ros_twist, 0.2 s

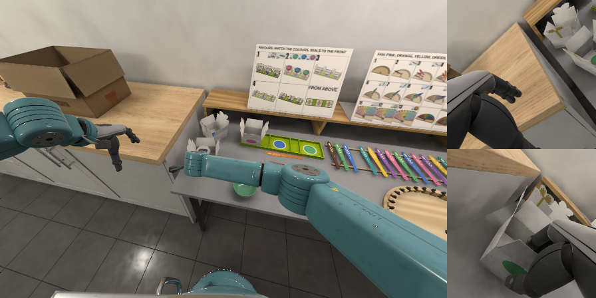R 549 98 836, 15 -1 -99, 99 -6 15, 15, tips 15 32 125, 21 62 126, 4 61 126. L 460 320 1002, 0 0 -100, -100 0 0, 96, tips 15 12 123, 21 -106 124, 4 -106 125. Base. Head 2 47. Camera 149 2 1361, 68 2 -73, 3 -100 0

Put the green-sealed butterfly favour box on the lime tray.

right_twist: {linear: {x: 0.000, y: 0.000, z: 0.000}, angular: {x: 0.00, y: 0.00, z: 0.00}}
right_gripper: {position: 0.005}
right_thumb: {thumb_x: 0.001, thumb_y: 0.021, thumb_z: 0.000}
right_index: {index_x: 0.000, index_y: -0.020, index_z: 0.000}
right_middle: {middle_x: 0.000, middle_y: -0.023, middle_z: 0.000}
left_twist: {linear: {x: 0.000, y: 0.000, z: 0.000}, angular: {x: 0.00, y: 0.00, z: 0.00}}
left_gripper: {position: 0.096}
left_thumb: {thumb_x: 0.000, thumb_y: 0.000, thumb_z: 0.000}
left_index: {index_x: 0.000, index_y: 0.000, index_z: 0.000}
left_middle: {middle_x: 0.000, middle_y: 0.000, middle_z: 0.000}
cmd_vel: {linear: {x: 0.000, y: 0.000}, angular: {z: 0.00}}
head: {pan: 0.00, tilt: 0.00}
